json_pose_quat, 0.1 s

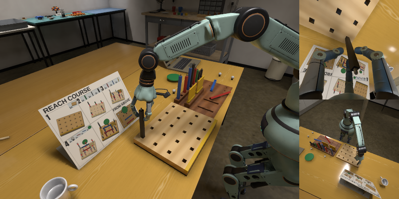R 522 411 896, 2 16 -99, 4 99 16, 33, tips 0 -24 146, 22 12 147, -21 12 147. Base. Camera 182 848 1373, 47 -67 -58, -82 -57 -1
{"arm": {"position": [0.522, 0.411, 0.896], "rotation": [0.008, 0.021, 0.996, 0.081], "gripper": 0.033, "thumb": [0.000, -0.024, 0.146], "index": [0.022, 0.012, 0.147], "middle": [-0.021, 0.012, 0.147]}, "base": [0.000, 0.000, 0.000]}

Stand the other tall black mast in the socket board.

{"arm": {"position": [0.521, 0.412, 0.929], "thumb": [0.000, -0.025, 0.146], "index": [0.022, 0.013, 0.147]}}
